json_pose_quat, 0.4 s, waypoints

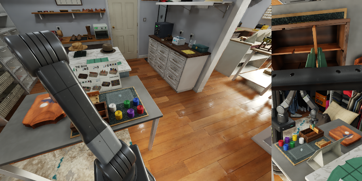R 480 182 113, 0 0 -100, 1 100 0, 5. Base. Camera -88 -27 728, 72 -25 -64, -33 -94 0
{"arm": {"position": [0.480, 0.182, 0.113], "rotation": [0.000, 0.005, 1.000, -0.001], "gripper": 0.005}, "base": [0.000, 0.000, 0.000]}

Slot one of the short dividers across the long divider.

{"arm": {"position": [0.480, 0.182, 0.110], "gripper": 0.000}}
